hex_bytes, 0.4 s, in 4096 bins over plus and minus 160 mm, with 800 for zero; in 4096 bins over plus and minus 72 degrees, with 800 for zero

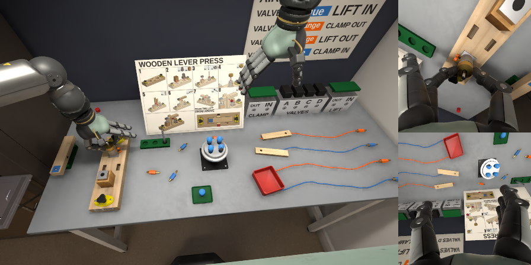R 189 325 423, 0 100 0, -100 0 -9, 126, tips 0 -75 145, 23 74 147, 0 74 147, -23 74 147. L -326 578 396, 8 100 5, -82 9 -56, 24, tips 0 22 144, 23 -92 138, 0 -20 145, -23 -91 138. Base. Camera 667, 0 79 62, 100 0 0

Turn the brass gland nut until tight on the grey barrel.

8008008008008008000008008008008008008008008008008008008008027FE8037FD86FD35ED980080080080081B813800800800800800800800800800
